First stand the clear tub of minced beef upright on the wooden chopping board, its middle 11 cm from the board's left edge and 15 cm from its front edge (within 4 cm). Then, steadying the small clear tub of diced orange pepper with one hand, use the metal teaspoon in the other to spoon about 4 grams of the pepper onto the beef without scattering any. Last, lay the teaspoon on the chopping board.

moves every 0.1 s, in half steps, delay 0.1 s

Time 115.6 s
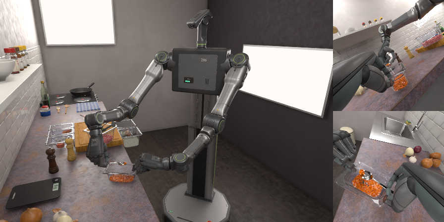C518 R421655508518597516496517402000t521544628i522563630m508553576r488551568l474549562e441611604 L461660501430571512571571496000t519455648i520435649m507447574r488449567l474450560e569614549

R497480504487492547500
R501482504489492547500
R506480503489492547500
R510482502491492547500
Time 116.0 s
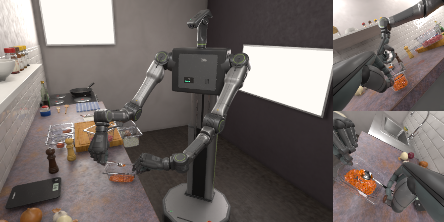C518 R419653508492599509497509400000t521544628i522563630m508553576r488551568l474549562e447618607 L461660501430571512571571496000t519455648i520435649m507447574r488449567l474450560e569614549

R514482502490492549500
R514482500490492549500
R514482502490492549500
R514482502489492547500
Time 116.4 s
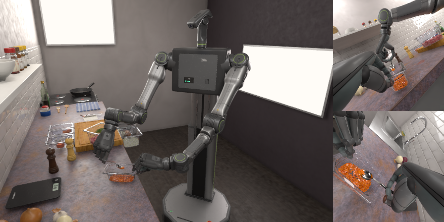C518 R419650508466594502500503400000t521544628i522563630m508553576r488551568l474549562e457625610 L461660501430571512571571496000t519455648i520435649m507447574r488449567l474450560e569614549

R516486502489490547500
R518486503487486547500
R520490503487482545500
R522492503487480545500
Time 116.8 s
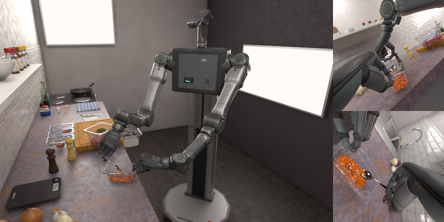C518 R420647507443582493507496400000t521544628i522563630m508553576r488551568l474549562e469631614 L461660501430571512571571496000t519455648i520435649m507447574r488449567l474450560e569614549

R522492501487480543500
R522494501487478543500
R522492501487478543500
R524494502489476543500
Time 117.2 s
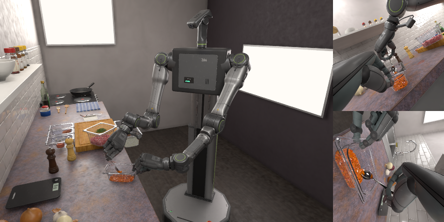C518 R423646507427565480520492402000t522544628i522563630m508553576r488551568l474549562e478636620 L461660501430571512571571496000t519455648i520435649m507447574r488449567l474450560e569614549

R526492502492474541500
R526492502492474541500
R526492502492474539500
R522494501495478534500
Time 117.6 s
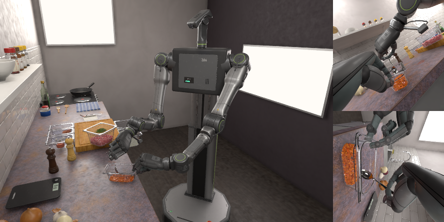C518 R426644506418546466535494407000t522544628i522563630m508553576r488551568l474549562e485639627 L461660501430571512571571496000t519455648i520435649m507447574r488449567l474450560e568614549

R518496503496482528500
R512496502497488518500
hold
hold
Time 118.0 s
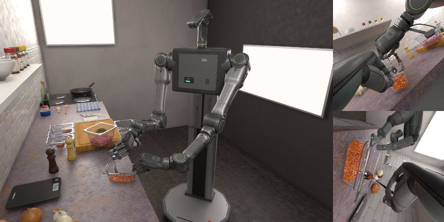C518 R429643506416533457545498410000t522544628i522563630m508553576r488551568l474549562e487641630 L461660501430571512571571496000t519455648i520435649m507447574r488449567l474450560e568614549

hold
hold
R496488501501506492500
R488480502504512484500
R475468502508518477500
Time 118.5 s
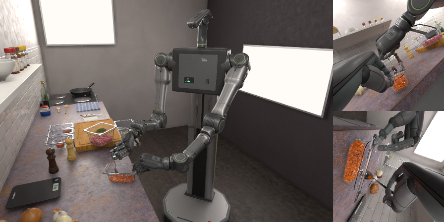C518 R428643506416534458544497410000t522544628i522563630m508553576r488551568l474549562e486640629 L461660501430571512571571496000t519455648i520435649m507447574r488449567l474450560e568614549

R467462503511522469500
R463456502511526465500
R461454502512528463500
R459460504512528463500
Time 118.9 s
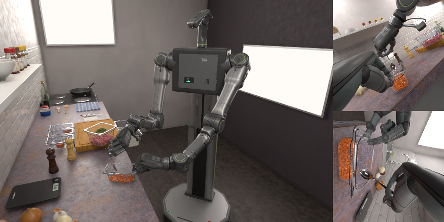C518 R423638506419550470532496405000t522544628i522563630m508553576r488551568l474549562e478636621 L461660501430571512571571496000t519455648i520435649m507447574r488449567l474450560e568614549

R457466505512526461500
R450478508510524461500
R446488512510520459500
R439500515509518457500
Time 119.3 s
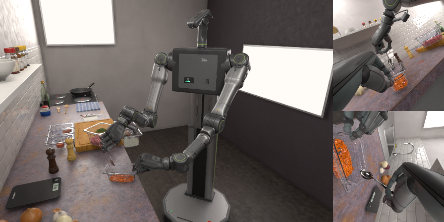C518 R415634508430570486516497401000t522544628i522563630m508553576r488551568l474549562e465630615 L461660501430571512571571496000t519455648i520435649m507447574r488449567l474450560e569614549

R435508516509518457500
R432512518507518457500
R432514518507516457500
R434516520507516455500
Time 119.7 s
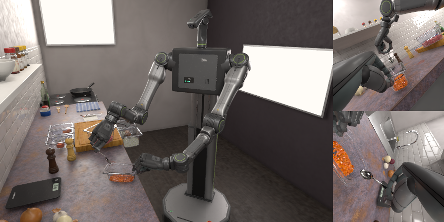C518 R404637511448585496506499400000t522544628i522563630m508553576r488551568l474549562e448622614 L461660501430571512571571496000t519455648i520435649m507447574r488449567l474450560e569614549

R436520520505516454500
R439528525503516454500
R443534530501516456500t499505497i500498500 Lt500491497
R448544536499516455500
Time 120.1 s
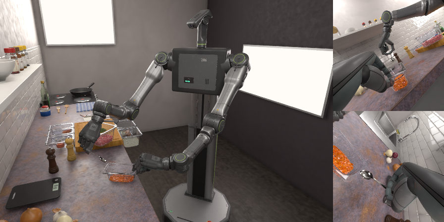C518 R396642514468595502498502400000t522544628i522563630m508553576r488551568l474549562e434614615 L461660501430571512571571496000t519455648i520435649m507447574r488449567l474450560e569614549

R451550539497516457500
R453556541497516457500
R455560542497516457500t501504498i501496497
R461564541496514459500
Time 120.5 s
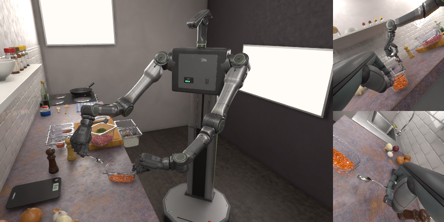C518 R389651520493600504490503401000t521545627i522564631m508553576r488551568l474549562e426609620 L461660501430571512571571496000t519455647i520435649m507447574r488449567l474450560e569614549

R470566534495512465500
R484566526496510475500
R496566516498506486500
R505564509
